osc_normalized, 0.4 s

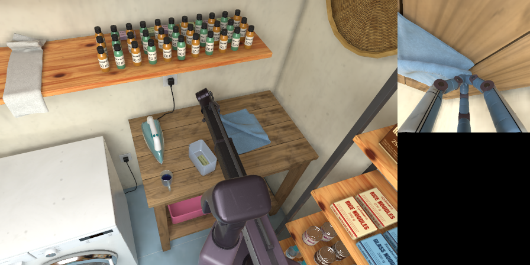R 805 512 45, 41 -24 -88, 56 83 4, 0, tips 0 -2 146, 2 6 147, -11 8 147. Camera -288 156 1250, 59 25 -77, 44 -90 4

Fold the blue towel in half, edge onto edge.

[-0.028, 0.027, -0.068, 0.090, 0.152, 0.000, 0.24, 0.000, 0.000, 0.000, 0.000, 0.000, 0.000, 0.000, 0.000, 0.000]
